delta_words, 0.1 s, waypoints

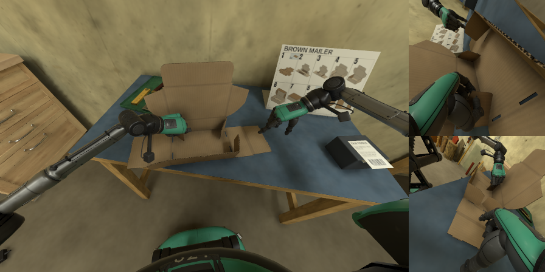R 292 413 364, -10 99 -1, -99 -10 -6, 71, tips 15 -12 123, 16 106 124, 6 43 74, -9 40 66, -21 39 59. L -93 439 373, -3 87 49, -97 9 -22, 0, tips 20 -41 101, 18 -58 108, 7 -45 61, -10 -43 56, -22 -42 51. Base. Head -9 43. Camera 1278, 2 77 63, 100 -2 0

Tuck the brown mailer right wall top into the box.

R left 1 down 4 away 2 tipaway 0 close 6t499508501i499497501m500500500r500501500l500500501 L right 4 down 19 near 3 tipnear 1 cw 1 tipleft 1t500483492i504519486m500501502r500500500l501501501 B500500500 E504497
